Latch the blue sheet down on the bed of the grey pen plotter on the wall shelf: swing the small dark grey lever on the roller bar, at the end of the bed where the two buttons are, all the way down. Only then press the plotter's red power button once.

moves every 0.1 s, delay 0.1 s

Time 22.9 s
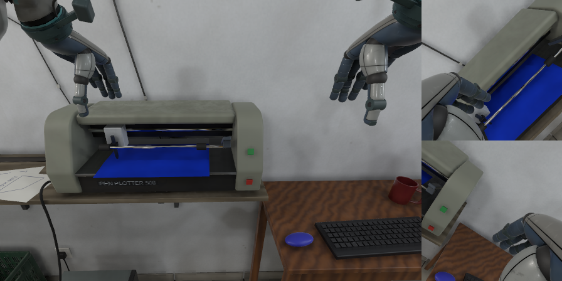C526 R556528336500600500511500599093t515490622i521603619m504605623r487605619l472601598e576519237 L442532355500600500490500401093t515510622i521397619m504395623r487394619l472398598e404549287

hold
Lt507496501i500497499m500499500
Lt534477501i501491496m500490498r500496499
Lt556447489i503477487m500481494r498486493l497496497
Lt553421469i505470479m500465482r497476485l494491493
Lt518411454i505473478m500469481r496470477l491485487
Lt487431459r497478480l491485485
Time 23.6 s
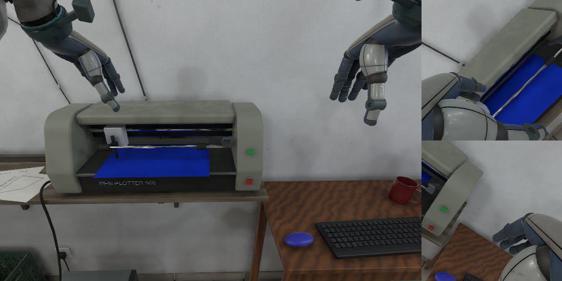C526 R556528336500600500511500599093t515490622i521603619m504605623r487605619l472601598e576519237 L442532355500600500490500401074t570465614i524376608m504376617r486382613l469395596e404549287

Lt480463479i501497497m501490491r498492493l495494493
Lt488490496r499498498l498498498
Lt495503507i501508508m500516512r500509509l499502502
Lt490511514i502515513m500572521r503551522l502521515
Lt481517516i502520515m501609489r507596502l511562515
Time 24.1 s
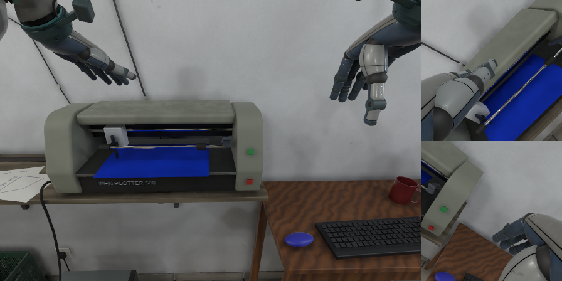C526 R556528336500600500511500599093t515490622i521603619m504605623r487605619l472601598e576519237 L442532355500600500490500401025t561400578i527364598m505356603r483363598l461383585e404549287

Lt476518512i501518512m501597460r508598473l518581490
Lt481510506i501512507r507564456l516568469
Lt490507502i500508504r504522465l512532468
Lt497503501m500503491r501506481
Lt499503500m500500496r500502490l503502493
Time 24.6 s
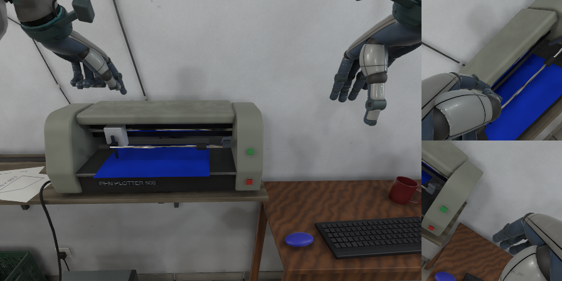C526 R556528336500600500511500599093t515490622i521603619m504605623r487605619l472601598e576519237 L442532355500600500490500401000t534419595i529387614m505471578r491472579l480470574e404549287

L504501500t500502501m500500498r500502495l501501497
L510503501502500501500t500501500r500501497l501501497
L522507503504500502500l501500498
L534510504505500503500l501500498
L544514507506500504500l501500498
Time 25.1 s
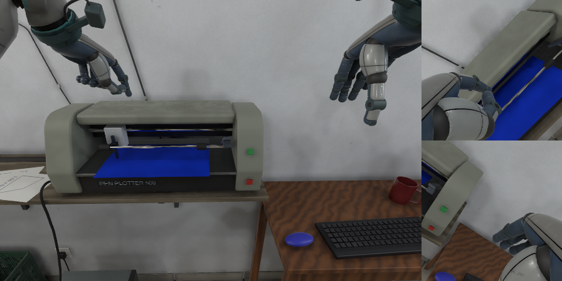C526 R556527336500600500511500599093t515490622i521603619m504605623r487605619l472601598e576519237 L447533356499600503490503401000t533422595i529390615m505471574r492474569l481472567e405550288

L549516509507499504500
L552519511507499504500l501500498
L550520512507500504500e525514525
L548521513508500504500e531523530
L546524515508500504500e534527529
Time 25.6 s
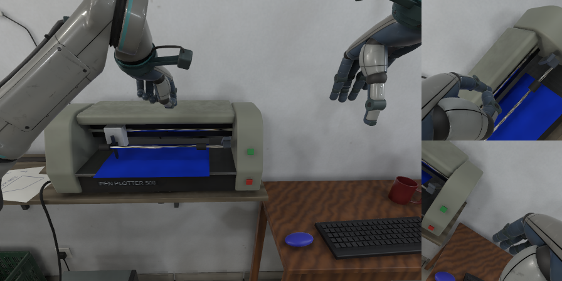C526 R556528336500600500511500599093t515490622i521603619m504605623r487605619l472601598e576519237 L473542362490598515490514402000t533422595i529390615m505471574r492474568l481472565e415554298

L545526518508500504500e536528525
L543528522508499504500e538530522
L538531526508499504500e537533518
L533533529508500504500e534537514
L525533531507500504500e531538510
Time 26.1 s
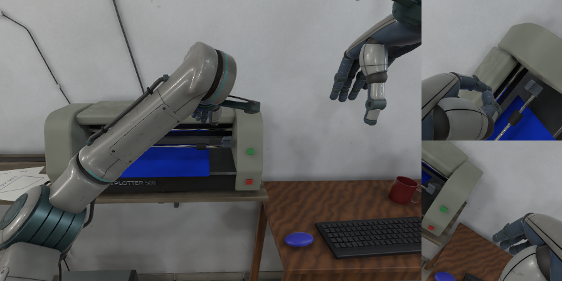C526 R556527336500600500511500599093t515490622i521603619m504605623r487605619l472601598e575519237 L496556373483594529489528405000t533422595i529390615m505471574r492474568l481472564e435569311

L517531532505500503500e526536506
L509525526e519528503
L504517517e511518501
L501509509e505510500
Le502504500
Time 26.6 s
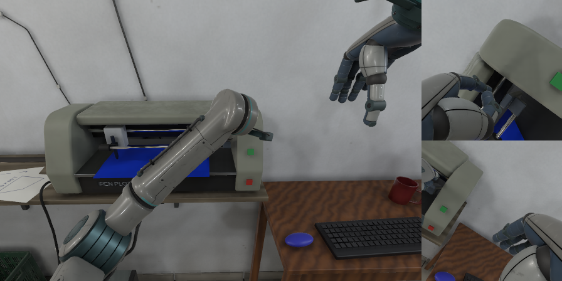C526 R556528336500600500511500599093t515490622i521603619m504605623r487605619l472601598e576519237 L505571388479591535488533407000t533422595i529390615m505471574r492474568l481472564e448585314

hold
hold
L500501500
L500506501
L500511501e500510500
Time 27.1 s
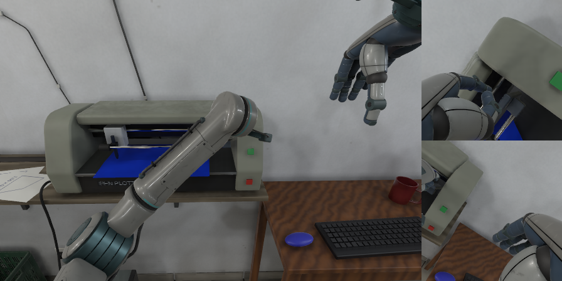C526 R556527336500600500511500599093t515490622i521603619m504605623r487605619l472601598e576519237 L505572389479591536488534407000t533422595i529390615m505471574r492474568l481472564e448586314

Re500500500 L500518501e501518499
L500522500e501522498
L500523495e498522497
L501524490e496522497
L501524489e496521497
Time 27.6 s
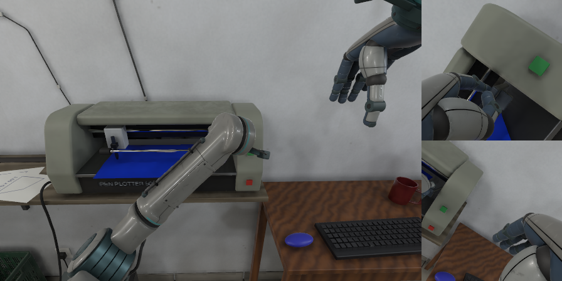C526 R556528336500600500511500599093t515490622i521603619m504605623r487605619l472601598e576519237 L505583388479591536488534407000t533422595i529388615m505471574r492474568l481472564e448596314

L500524491e497520496
L500519495i501503502e498516496
L500514497i500501501e500512497
L500507498
hold
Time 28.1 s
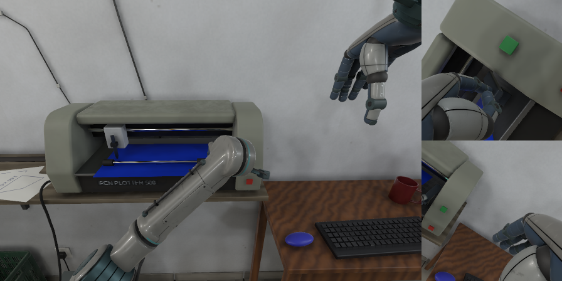C526 R556527336500600500511500599093t515490622i521603619m504605623r487605619l472601598e576519237 L505593384479591536488534407000t533422595i529390616m505471574r492474568l481472564e447605312

hold
hold
L501495496500499501500
L502490490499499503500
L506489480498499505500
L510492470497498507500
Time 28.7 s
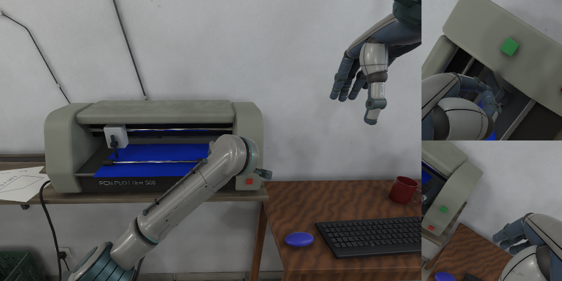C526 R556527336500600500511500599093t515490622i521603619m504605623r487605619l472601598e576519237 L506590382477591535488533406000t533422595i529390616m505471574r492474568l481472564e447603312

L516503468497498508500
L522515471496498509500
L525526479496498509500
L524532489496497509500
L524534498496497508500
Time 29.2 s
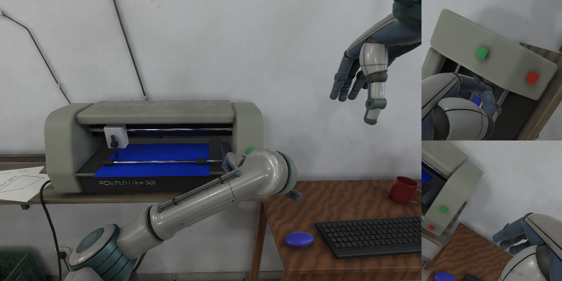C526 R556527336500600500511500599093t515490622i521603619m504605623r487605619l472601598e576519237 L514595367462588529487526404000t533422595i529390616m505471574r492474568l481472564e450594314

L521530504497498507500
L515523505
L509515504
L504507503
L501502501
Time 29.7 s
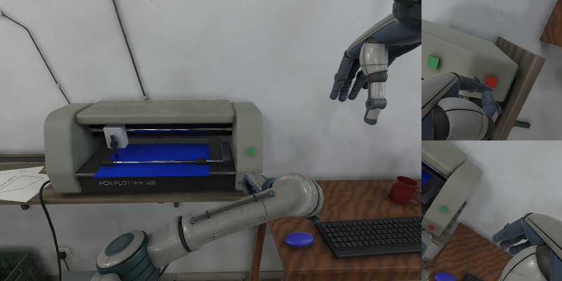C526 R556527336500600500511500599093t515490622i521603619m504605623r487605619l472601598e575519237 L523609368452585524488521403000t533422595i529390616m505471574r492474568l481472564e461597312

hold
hold
hold
L500500502
L499501505
L500501506
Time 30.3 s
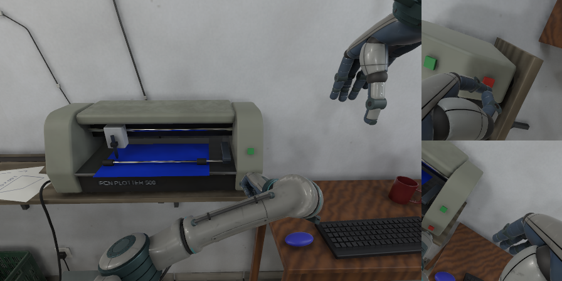C526 R556527336500600500511500599093t515490622i521603619m504605623r487605619l472601598e576519237 L524609368453585524488521403000t533422595i529390616m505471574r492474568l481472564e462598312

L500501505
L500501505
L500501505
L500501504
L500500505
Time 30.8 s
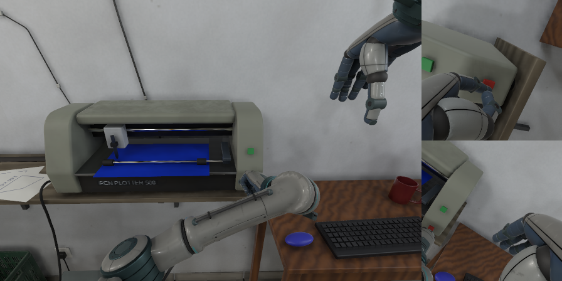C526 R556527336500600500511500599093t515490622i521603619m504605623r487605619l472601598e576519237 L524610371453585524488521403000t533422595i529390616m505471574r492474568l481472564e463599312

L500500505
L500500505i500499499
L499500505
L499501505i500498499
L499501506i500497499
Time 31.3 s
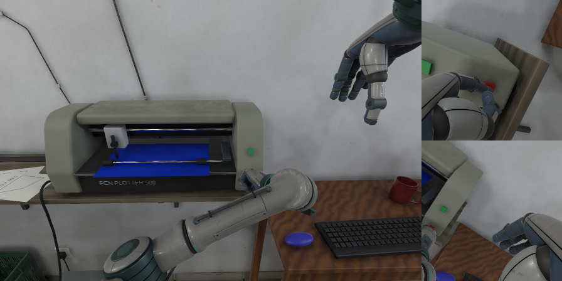C526 R556527336500600501511499599093t515490622i521603619m504605623r487605619l472601598e575519237 L524610374453585524487521403000t533422595i529392617m505471574r492474568l481472564e463599312

L499502507
L498502508
L499501501i501491496
Li501488495
L499502501i501489495
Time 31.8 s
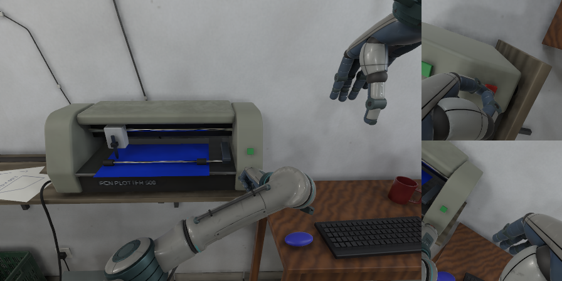C526 R556527336500600501511499599093t515490622i521603619m504605623r487605619l472601598e575519238 L524609375453585525487521403000t533422595i528396618m505471574r492474568l481472564e464599312

Li501490496
Li501490495
Li501490495
L499501502i502489495
L498501496i502490496
L498500487i502490496e496502501
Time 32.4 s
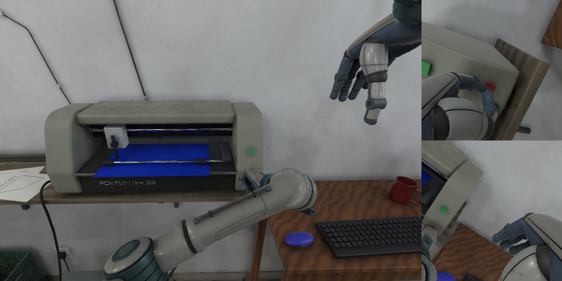C526 R556527336500600501511499599093t515490622i521603619m504605623r487605619l472601598e576519238 L524610374453585525487521403000t533422595i528393616m505471574r492474568l481472564e464599312

L499496475i501492496e494498502
L500492464i500496498e490486504
L498486458i499504502
L496482457i499506503e484455507
L493480462i499506503e485443503
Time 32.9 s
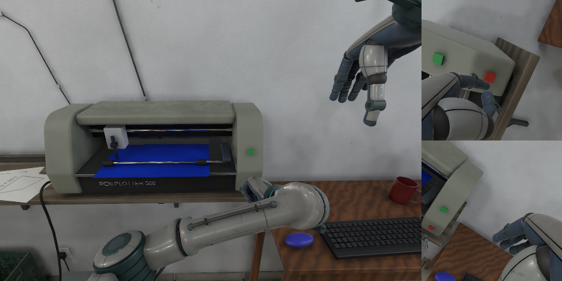C526 R556528336500600500511500599093t515490622i521603619m504605623r487605619l472601598e576519237 L523607359453585525487522403000t533422595i530383612m505471574r492474568l481472564e458594313

L492480467e486442498
L492483476498499500500e491457496
L494489486e494476496
L497494494
L500498499499500501500
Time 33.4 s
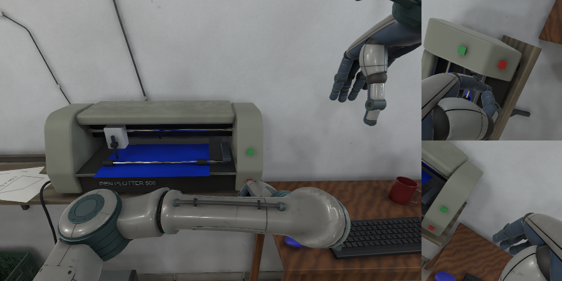C526 R556527336500600500511500599093t515490622i521603619m504605623r487605619l472601598e576519237 L520598345453585525487521403000t533422595i529389615m505471574r492474568l481472564e452571313

hold
L500501500
hold
hold
hold
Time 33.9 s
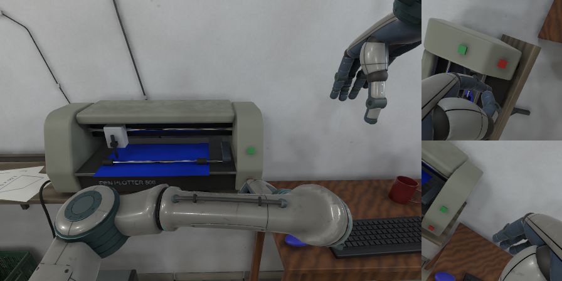C526 R556527336500600500511500599093t515490622i521603619m504605623r487605619l472601598e575519237 L520597344452585524487520403000t533422595i529389615m505471574r492474568l481472564e452569313

L500500500
hold
hold
hold
hold
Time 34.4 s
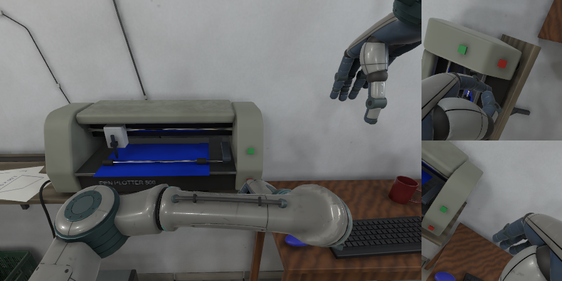C526 R556527336500600500511500599093t515490622i521603619m504605623r487605619l472601598e575519237 L520597344452585524487520403000t533422595i529389615m505471574r492474568l481472564e452569312

hold
hold
hold
hold
hold
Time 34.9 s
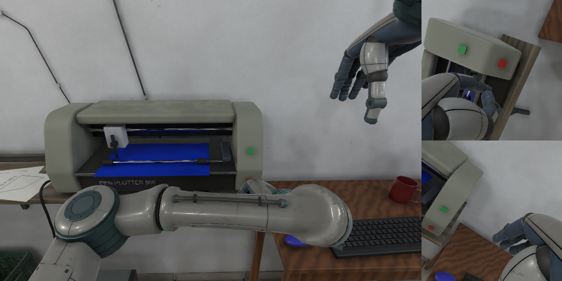C526 R556527336500600500511500599093t515490622i521603619m504605623r487605619l472601598e575519237 L520597344452585524487520403000t533422595i529389615m505471574r492474568l481472564e452569312

done
